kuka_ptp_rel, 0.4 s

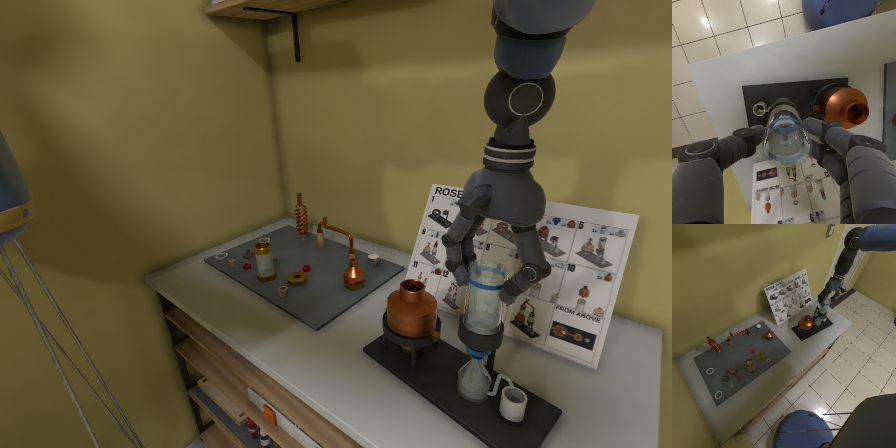R joints 98 80 -112 108 -75 -2 45, 590 -609 239, 1 3 -100, 30 95 3, 46, tips 0 -34 176, 15 34 178, -15 35 178. Torso joints 844. Base. Camera 102 -747 535, 68 62 -38, 65 -75 -5

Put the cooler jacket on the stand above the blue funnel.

PTP_REL {A1 -0.44, A2 -0.11, A3 -0.05, A4 -0.23, A5 0.45, A6 -0.13, A7 -0.15}
GRIP(30.8)
SET_thumb({thumb_x 0.0, thumb_y -1.3, thumb_z 0.7})
SET_middle({middle_x 0.0, middle_y -1.4, middle_z -0.2})
